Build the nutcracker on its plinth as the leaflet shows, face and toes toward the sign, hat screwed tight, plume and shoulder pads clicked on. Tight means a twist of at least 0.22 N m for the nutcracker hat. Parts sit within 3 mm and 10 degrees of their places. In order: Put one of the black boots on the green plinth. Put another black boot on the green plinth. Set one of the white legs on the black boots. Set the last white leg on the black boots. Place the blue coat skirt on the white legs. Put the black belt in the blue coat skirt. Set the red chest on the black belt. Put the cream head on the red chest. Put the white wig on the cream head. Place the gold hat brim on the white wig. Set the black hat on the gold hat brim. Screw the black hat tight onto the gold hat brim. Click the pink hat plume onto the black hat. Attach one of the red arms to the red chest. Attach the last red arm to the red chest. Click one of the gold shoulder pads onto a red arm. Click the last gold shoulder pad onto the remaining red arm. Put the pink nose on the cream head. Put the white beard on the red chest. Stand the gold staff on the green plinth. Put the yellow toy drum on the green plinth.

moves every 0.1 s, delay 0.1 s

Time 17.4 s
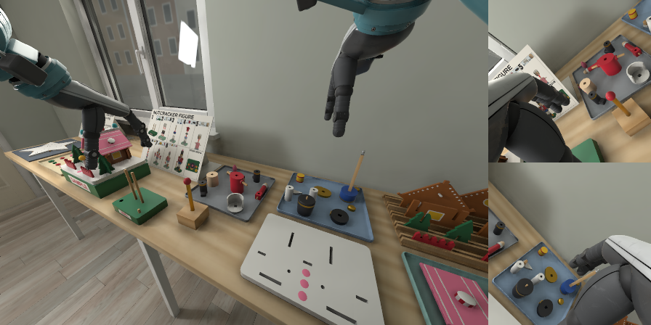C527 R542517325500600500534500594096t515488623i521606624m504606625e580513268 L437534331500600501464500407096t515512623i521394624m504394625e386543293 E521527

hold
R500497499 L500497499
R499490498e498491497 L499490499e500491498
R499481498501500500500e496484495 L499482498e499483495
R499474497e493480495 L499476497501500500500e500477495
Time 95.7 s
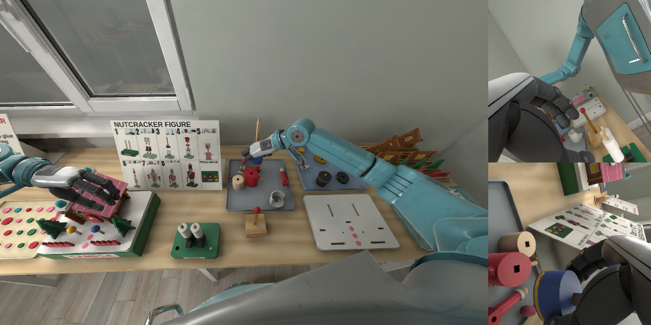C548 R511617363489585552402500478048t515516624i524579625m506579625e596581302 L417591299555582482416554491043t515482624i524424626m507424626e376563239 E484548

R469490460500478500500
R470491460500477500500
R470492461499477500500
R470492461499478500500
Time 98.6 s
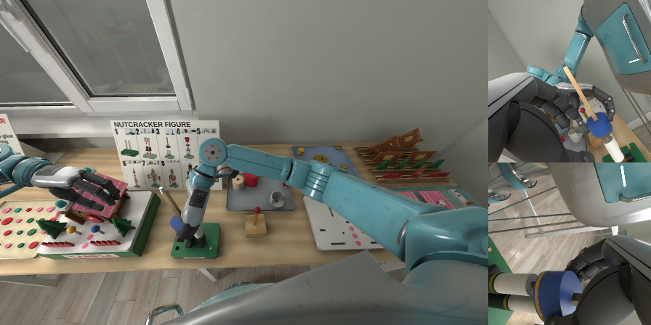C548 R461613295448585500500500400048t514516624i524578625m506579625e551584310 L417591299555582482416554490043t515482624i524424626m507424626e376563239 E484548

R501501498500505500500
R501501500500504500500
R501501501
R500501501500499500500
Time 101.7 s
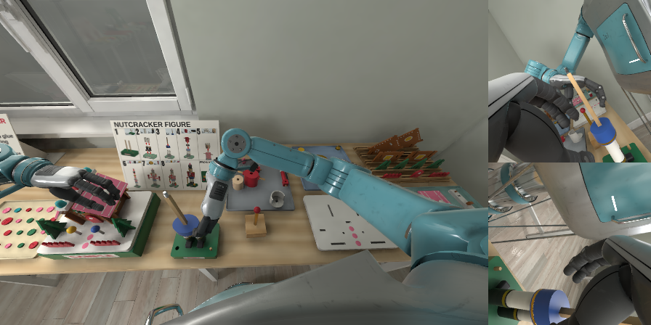C548 R473607298448585502497500400068t515505625i524588625m506589625e563583311 L416591299555582482416554490043t515482624i524424626m507424626e375563239 E484548

hold
hold
Rt501498500i499503500m500495499
Rt500493500i496509500m499478491
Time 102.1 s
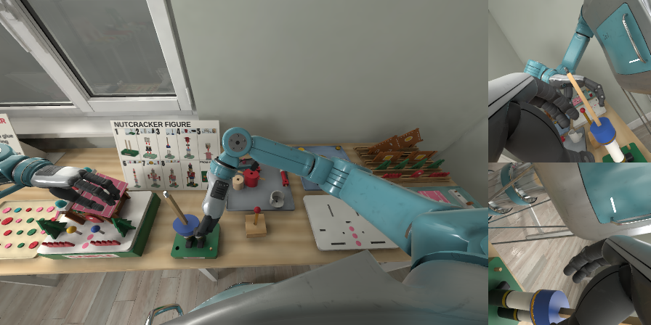C548 R474607298448585502497500400068t515505625i524588625m506589625e563583311 L417591299555582482416554490043t515482624i524424626m507424626e376563239 E484548

Rt500487500i494514500m499459469
Rt500485499i494513499m500465458
Ri495508498m501479461
hold
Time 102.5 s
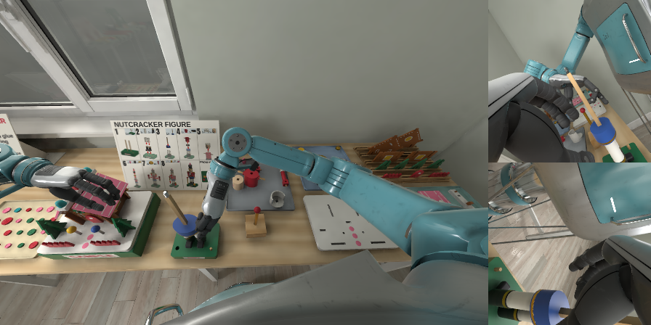C548 R474607298448585502497500400068t515495625i519601625m505555605e563583311 L417591299555582482416554491043t515482624i524424626m507424626e376563239 E484548

Rt500498499m500498491
hold
R503501502500501500500t500506501i500498501
R516502511500506500500t500512502i500492502
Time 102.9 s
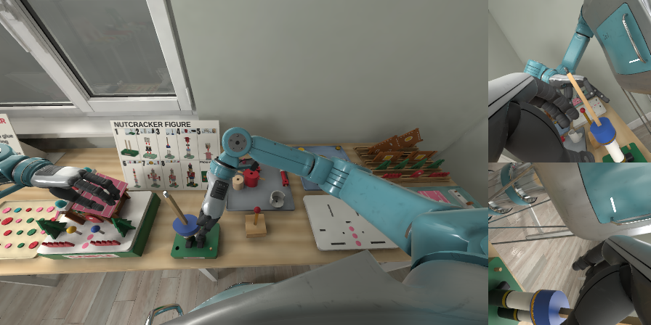C548 R474607298448585502497500400071t515488623i515606624m506544575e563583311 L417591299555582482416554491043t515482624i524424626m507424626e376563239 E484548

R531502521501511501500t500516501i500489501e539497496
R541502527501514501500t500513501i500488501e549494493
R544503529500515501500t500510500i500489500
R544504530500515500500i500489500
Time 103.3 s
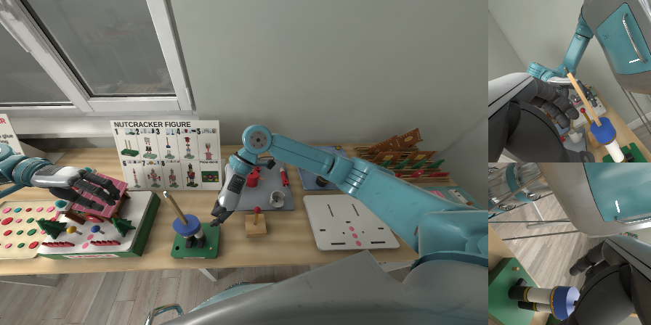C548 R485608306448585510484501401050t515504625i515594625m506544574e577582310 L417591299555582482416554490043t515482624i524424626m507424626e376563239 E484548

R544504531500515500500i500499500
R544504530501515500500t500512499i500492500m500500498
R544503530501516501500t500502500i500497500m501500500
R543503529501516501500t500507500i500490500m500500499
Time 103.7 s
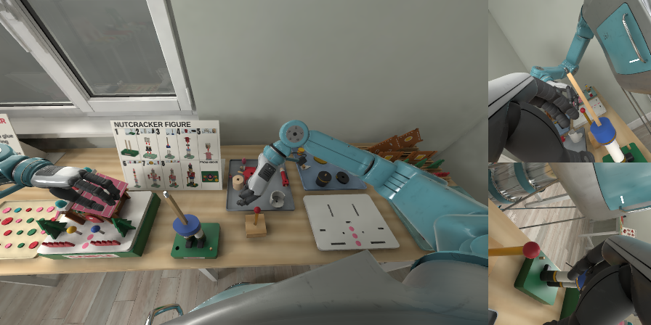C548 R504610320451584522462501408039t515511625i515586626m506544574e596579303 L417591299555582482416554490043t515482624i524424626m507424626e376563239 E484548

R543505529501515500500t500496500i500501500m500500501
R544506528501515500500
R545506527500516500500
R545506526501516500500e525481482
